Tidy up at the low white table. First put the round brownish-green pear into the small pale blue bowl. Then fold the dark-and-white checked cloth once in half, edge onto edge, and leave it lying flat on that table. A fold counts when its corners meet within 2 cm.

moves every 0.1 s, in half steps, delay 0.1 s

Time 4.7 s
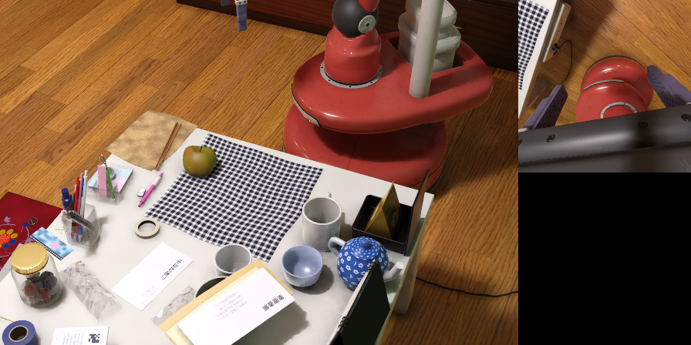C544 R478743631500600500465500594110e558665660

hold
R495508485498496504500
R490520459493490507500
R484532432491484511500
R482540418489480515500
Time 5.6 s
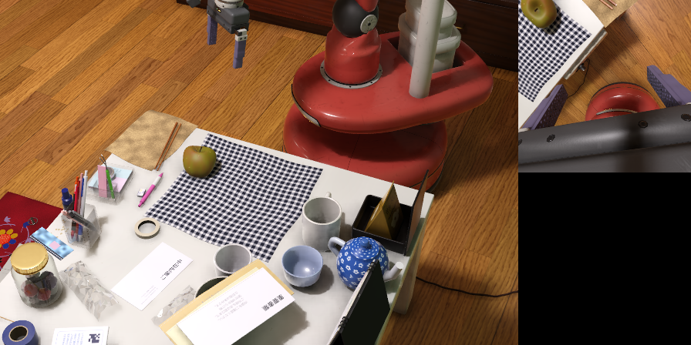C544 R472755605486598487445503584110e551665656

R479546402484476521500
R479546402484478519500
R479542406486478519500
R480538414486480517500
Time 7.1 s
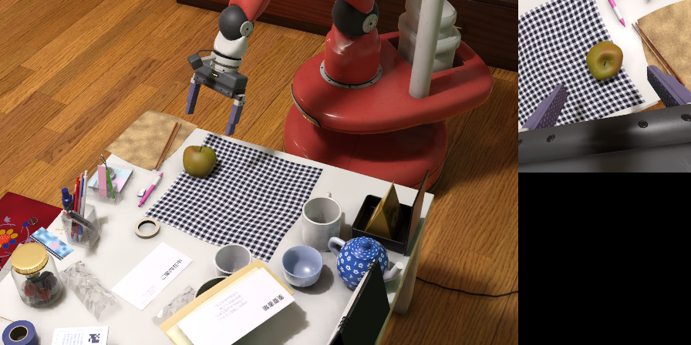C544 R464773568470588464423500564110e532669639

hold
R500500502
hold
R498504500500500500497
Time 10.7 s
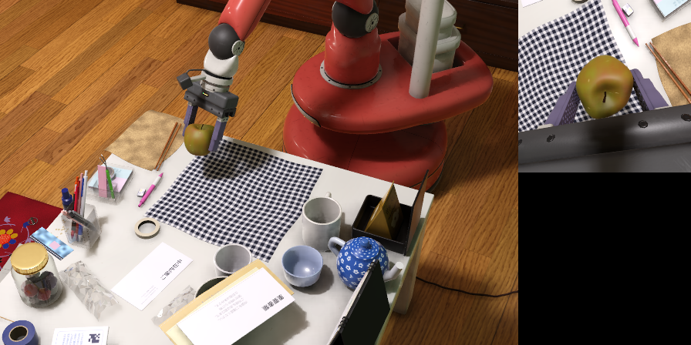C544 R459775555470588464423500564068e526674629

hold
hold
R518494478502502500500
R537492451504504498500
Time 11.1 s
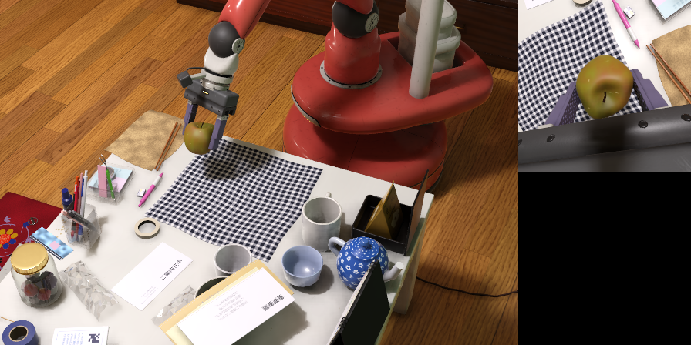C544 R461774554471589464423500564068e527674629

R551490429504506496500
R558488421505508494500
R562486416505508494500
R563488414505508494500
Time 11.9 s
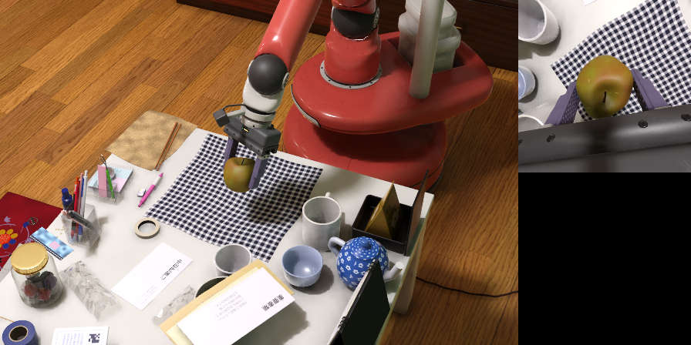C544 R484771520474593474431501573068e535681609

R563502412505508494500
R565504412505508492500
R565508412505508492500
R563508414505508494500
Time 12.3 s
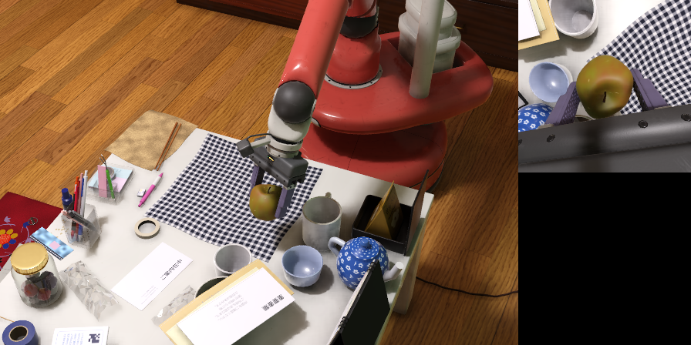C544 R498773501477595480436500577068e539691595

R558508421504508496500
R551506431502508496500
R542504444500506496500
R532502457500504496500
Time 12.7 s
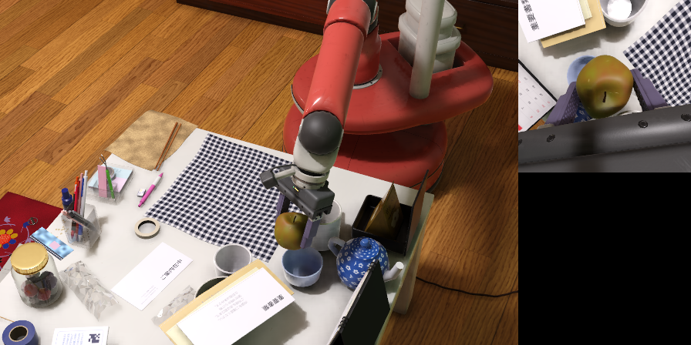C544 R509775485479597485441500580068e541706580

R518500476
hold
R500496502500500500500
hold
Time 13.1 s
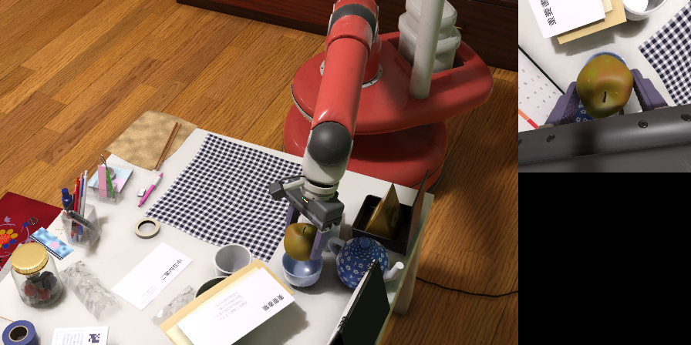C544 R513776480480597485442500581068e542715575

R500498502
hold
R502498502
R500512502
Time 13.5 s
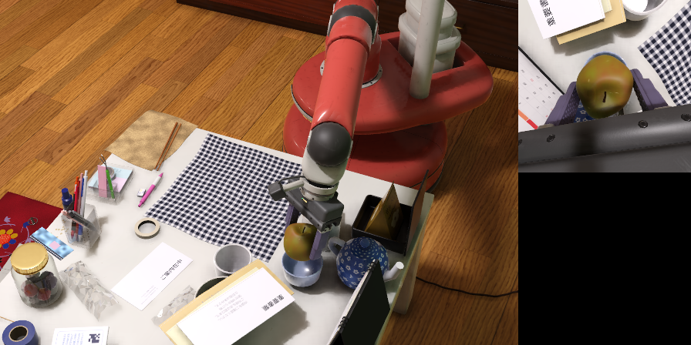C544 R512776480480597486442500581068e542716575

R500526500
R500536500
R500534500
R500526500
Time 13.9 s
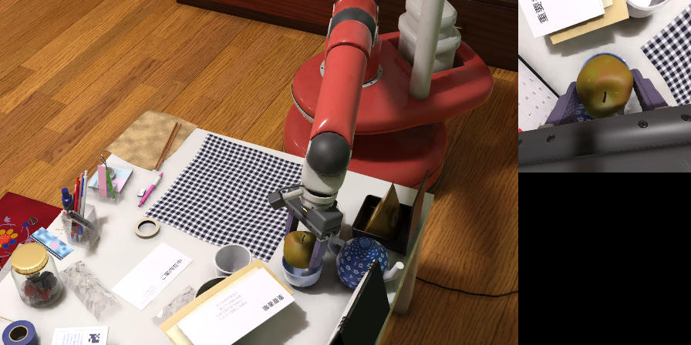C544 R512782480480597486442500581068e542717574

R500520500500500500514
R500510500
hold
hold
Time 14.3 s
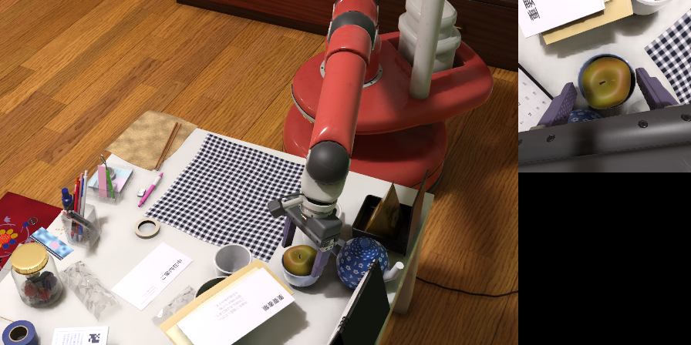C544 R512786480480597486442500581082e542718573

hold
hold
R505468507
R507436513
R492416523500496498500
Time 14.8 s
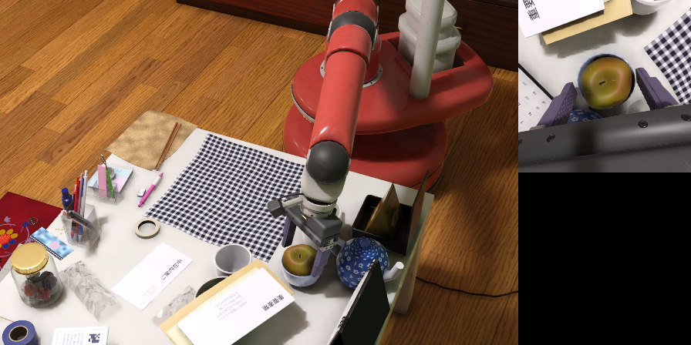C544 R512784480480597486442500581082e542718574

R471422533504490496497
R441444545509478493500
R425476551513470489494
R417516552513466489500
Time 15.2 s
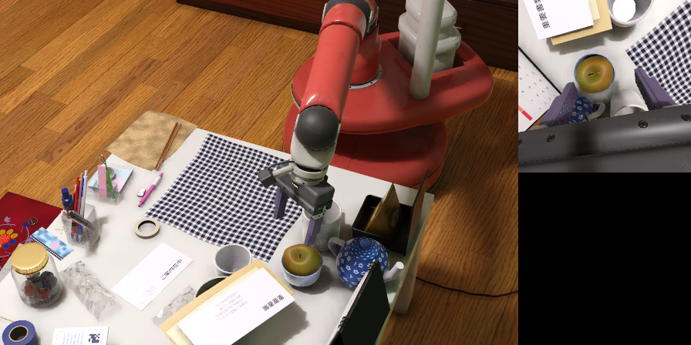C544 R507769486484598487435499576079e537710579

R425544545513466489500
R442566537513468489500
R459574528513470489497
R472568521509476491500
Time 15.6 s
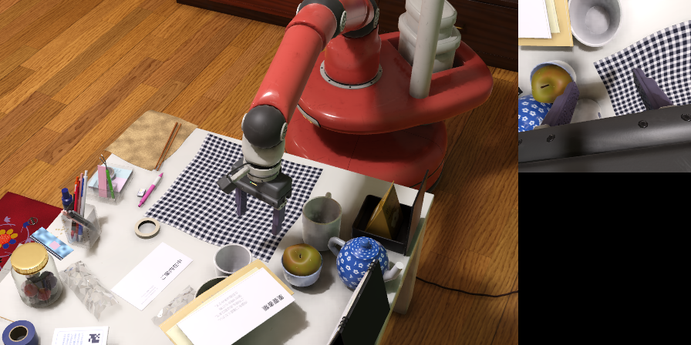C544 R491777495495600494418499558075e525713581

R480552516507482495500
R491528511504490496500
R498508504
R500498502
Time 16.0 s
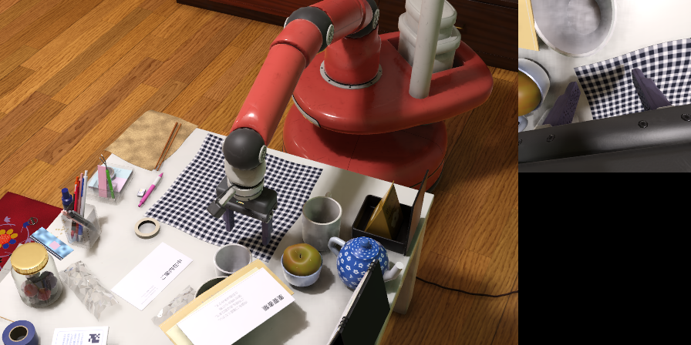C544 R486789499500600500411500546072e519720579

hold
R502500502
R500518500
R500536498
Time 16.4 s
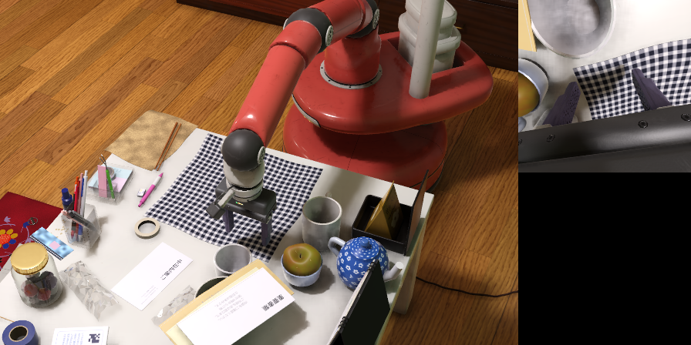C544 R486790499500600500411500546072e519720579

R500542498
R502536500
R500528500
R500520502500498502486
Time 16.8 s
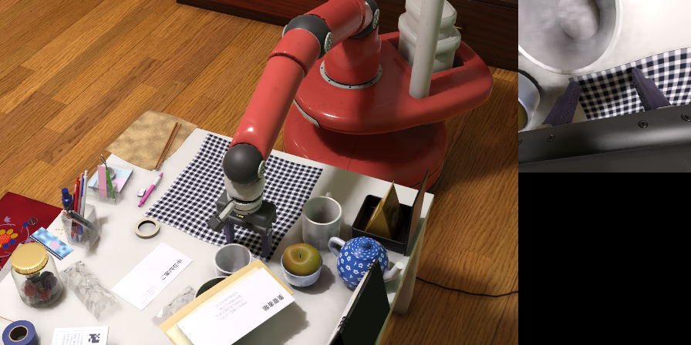C544 R486798498500600500411500546072e519723578

R498510504
R496502504500500500471
R493502505
R493502505500500500490
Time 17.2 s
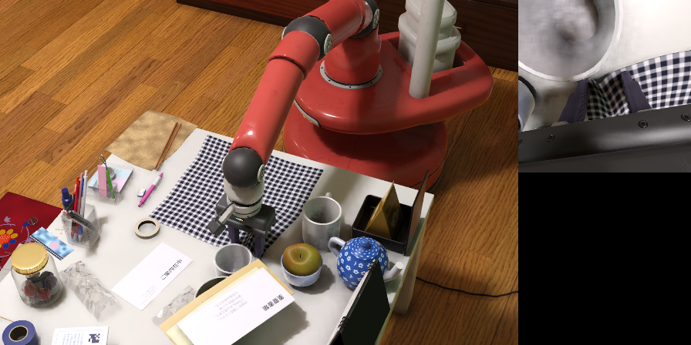C544 R485800498500600500411500545043e518724578

R493502505500500500490
R493502505500500500490
R493502507500500500490
R493502505500500500490
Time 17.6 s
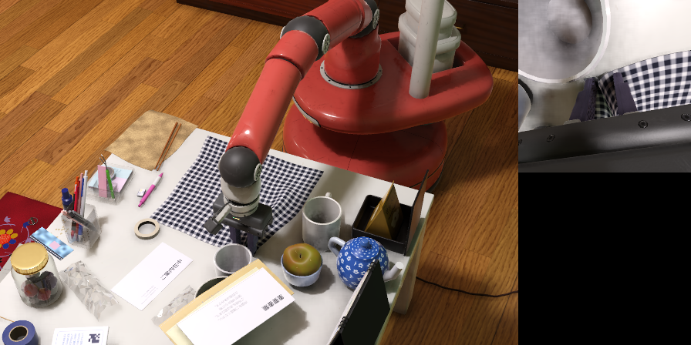C544 R484800499500600500411500545023e518724578

R493502505500500500490
R493502505500500500493
R493502507500500500493
R493500507
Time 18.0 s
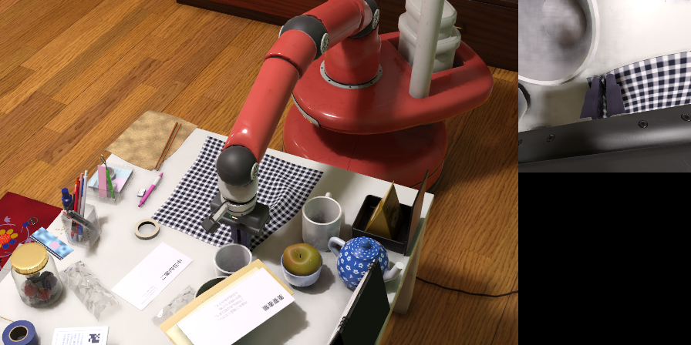C544 R483800500500600500411500545004e517723578

R489484509500500500495
R487464509
R485444509
R487442509
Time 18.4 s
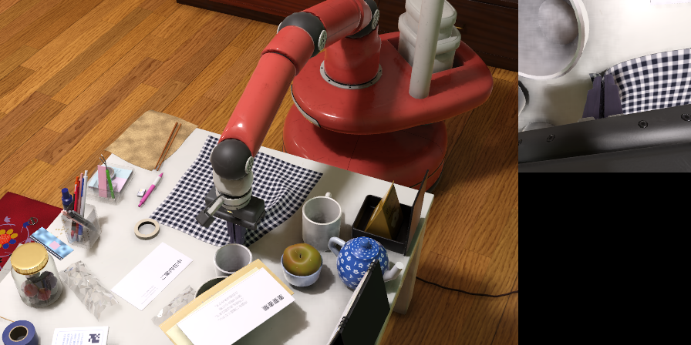C544 R480795501500600500411500545003e516722579

R491462507
R498486504
hold
R500498502
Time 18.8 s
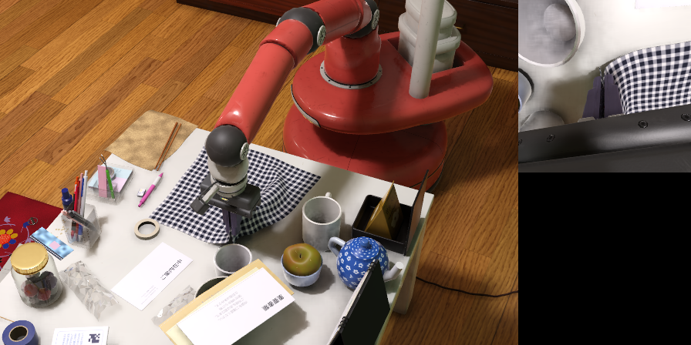C544 R479789502500600500411500545003e516720581

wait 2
R481482510493500493500
R462468518487500485500
R443460527482500476500
R439468528482500474500
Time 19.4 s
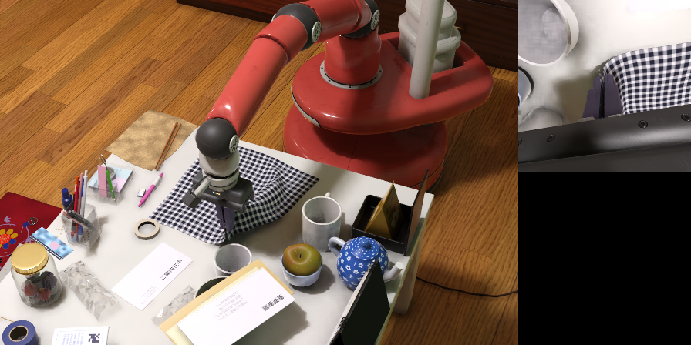C544 R474786504505600496411507545003e512719584

R434482534480498476500
R434502534478498478500
R437524532478498480500
R445542527480498480500
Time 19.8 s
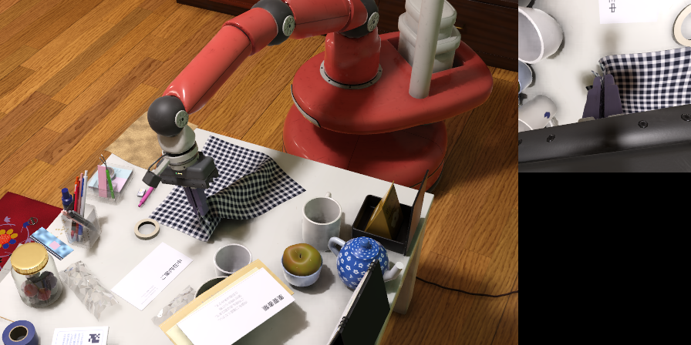C544 R459783511525595480414531541003e495723594

R458546520481498484500
R466546515483498488500
R477538512485498490500
R483528508489500493528
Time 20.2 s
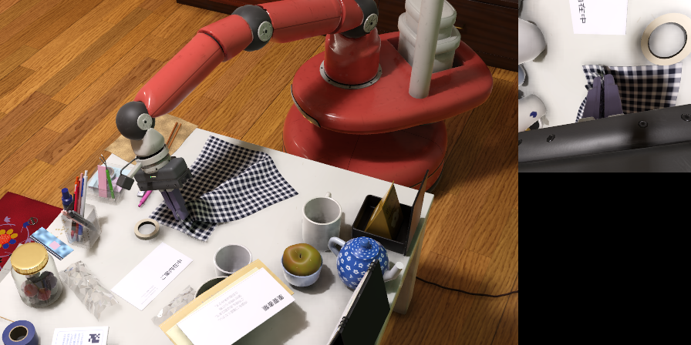C544 R451792514534589470417544535003e488729597

R491510505
R498498502
R502494502
hold
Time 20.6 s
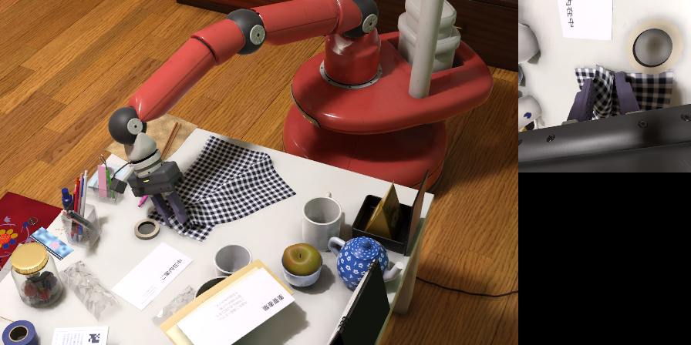C544 R448796515537586466419548533031e485732599

hold
hold
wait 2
R500468504
R497438506500500500503
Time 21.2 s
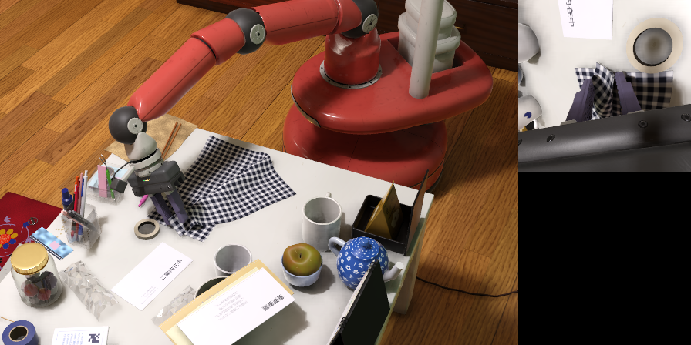C544 R449795515537586466419548533031e485731599

R499414510
R509412515500498500504
R532428523504500504500
R557454532509502511503e546388525
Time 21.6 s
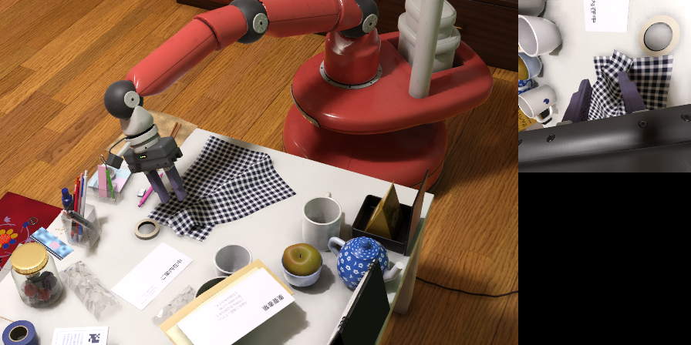C544 R449778517537587466418548533038e487725601

R577478538515502515500
R586500542518502518504
R590512545520502520500
R594514545520502520504
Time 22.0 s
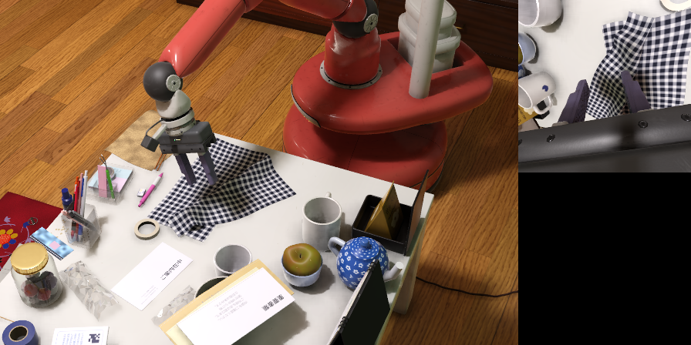C544 R466776525526593475414534539045e499701607

R594512545520502520500
R594512545520502520500
R588510543518502520500
R581510538518500518504
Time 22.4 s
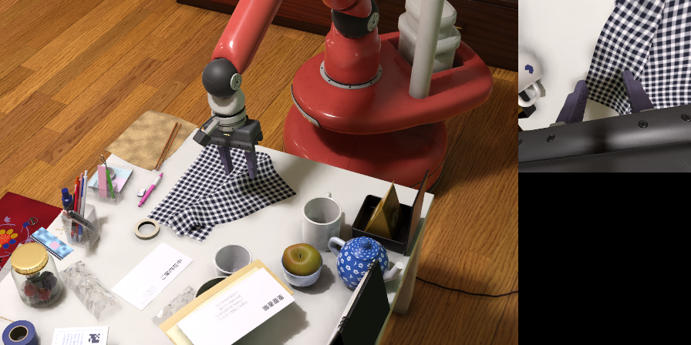C544 R485779534511599489411515544049e517687610

R569508533517500514500
R558506526513502511500
R536504518507502509500
R517500510
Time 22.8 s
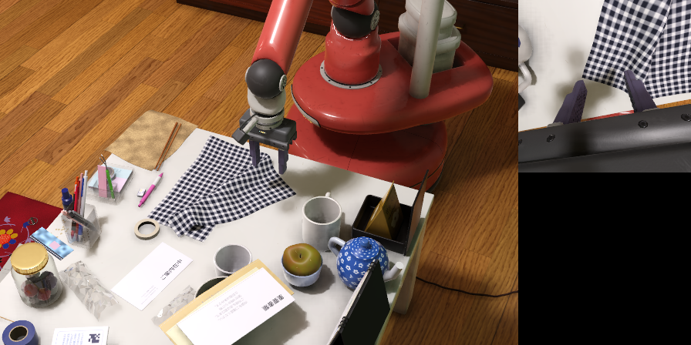C544 R500781541500600499411500546053e530680612

hold
hold
hold
hold
R508520501500490500500
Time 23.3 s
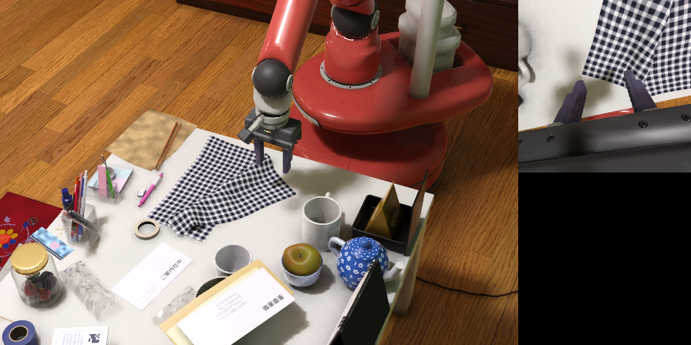C544 R500781541500600500411500546053e530680612

R514544499500480500500
R518558498500476500500
R518556500500476500500
R514550499500480500500
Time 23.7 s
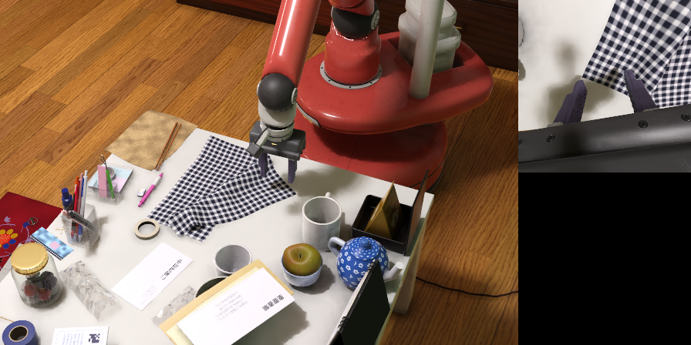C544 R503790541500600500406500533053e529682609

R508544501500488500500
R504534500
R502524502500500500490
R498510502
